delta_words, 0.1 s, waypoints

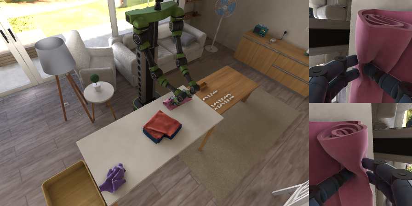R 246 1311 1215, -49 58 65, -35 -82 46, 11, tips 0 -18 145, 12 9 148, -12 11 147. L 384 1311 1328, -51 57 64, 36 82 -45, 5, tips 0 13 144, 12 -10 147, -12 -8 147. Base. Camera 2140, 4 75 66, 100 -5 0

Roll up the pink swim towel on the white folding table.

R right 0 tipaway 0 close 11t500505499i500494498m500494497 L right 9 up 1 near 11 tipnear 11 tipright 9 open 27t500514501i500484499m500482499 B500500500
